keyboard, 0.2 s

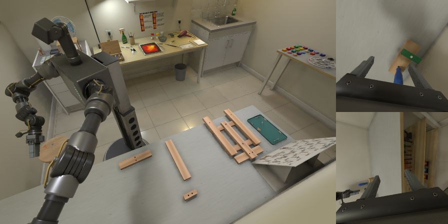R -823 829 441, 11 57 -81, -40 77 49, 68. L -312 767 9, -5 98 18, 61 17 -78, 95. Base. Camera 975, -1 73 69, 100 2 0

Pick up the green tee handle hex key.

L> d36 f16 s23 k5 e7
